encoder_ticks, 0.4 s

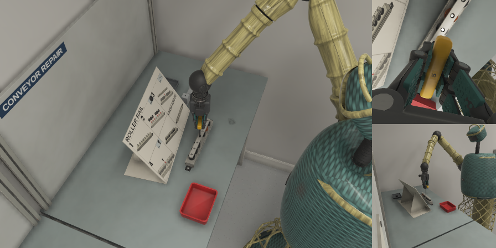R joints 142 16 30 118 136 42 112, 626 -78 1023, -2 2 -100, -87 -50 1, 16. Torso joints 664. Base. Camera 141 669 2128, 37 -50 -78, -82 -58 -2
3664,2226,2386,3390,3593,2531,3328,16,664,0,0,2048

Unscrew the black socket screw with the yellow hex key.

3595,2312,2483,3384,3470,2634,2877,1,664,0,0,2048
